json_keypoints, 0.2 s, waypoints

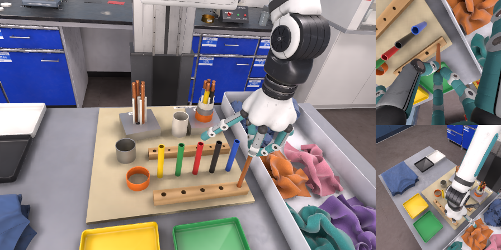R 654 113 179, 0 0 -100, 100 0 0, 6, tips 0 -11 146, 108 -35 133, 7 8 147, -7 9 146, -110 -36 132. Camera 995 -156 548, -74 23 -63, 21 97 11
{"arm": {"points": [654.2, 113.5, 298.9, 641.4, 113.3, 178.9, 667.3, 113.2, 178.9], "thumb": [0.0, -10.5, 146.4], "index": [108.3, -35.1, 133.0], "middle": [6.6, 8.4, 146.7], "ring": [-7.3, 9.1, 146.2], "little": [-109.6, -35.7, 132.2]}}

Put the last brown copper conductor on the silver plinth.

{"arm": {"points": [654.0, 112.9, 300.7, 644.2, 112.8, 180.7, 664.2, 112.7, 180.8], "thumb": [0.0, 4.5, 137.1], "index": [102.3, -33.1, 138.0], "middle": [-1.9, -2.8, 138.5], "ring": [0.4, -1.0, 139.0], "little": [-103.6, -33.7, 137.2]}}
